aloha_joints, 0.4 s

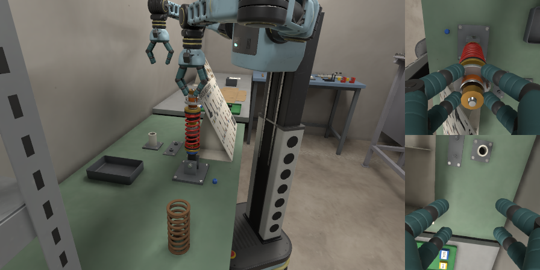R joints 116 70 -106 122 -78 93 -109, 397 -263 399, 0 0 -100, 94 -33 0, 50, tips 19 -33 131, 19 33 131, -19 33 131, -19 -33 131. L joints 96 42 -95 128 -87 87 58, 347 100 340, 0 0 -100, 89 -46 0, 17, tips 18 17 131, 19 -16 131, -19 -19 132, -19 19 132. Torso joints 807. Base. Camera 550 828 511, -29 -87 -40, -95 31 3
[1.681, 0.736, -1.656, 2.229, -1.512, 1.514, 1.015, 0.15, 0.018, 0.017, 0.131, 0.019, -0.016, 0.131, -0.019, -0.019, 0.132, -0.019, 0.019, 0.132, 2.018, 1.218, -1.842, 2.132, -1.367, 1.615, -1.909, 0.44, 0.019, -0.033, 0.131, 0.019, 0.033, 0.131, -0.019, 0.033, 0.131, -0.019, -0.033, 0.131, 0.807, 0.000, 0.000, 0.000]

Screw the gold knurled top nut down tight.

[1.673, 0.679, -1.651, 2.177, -1.517, 1.515, 0.120, 0.15, 0.018, 0.017, 0.131, 0.019, -0.017, 0.131, -0.019, -0.009, 0.129, -0.019, 0.006, 0.127, 2.017, 1.222, -1.843, 2.136, -1.369, 1.614, -1.908, 0.45, 0.019, -0.033, 0.131, 0.019, 0.033, 0.131, -0.019, 0.033, 0.131, -0.019, -0.033, 0.131, 0.808, 0.000, 0.000, 0.000]
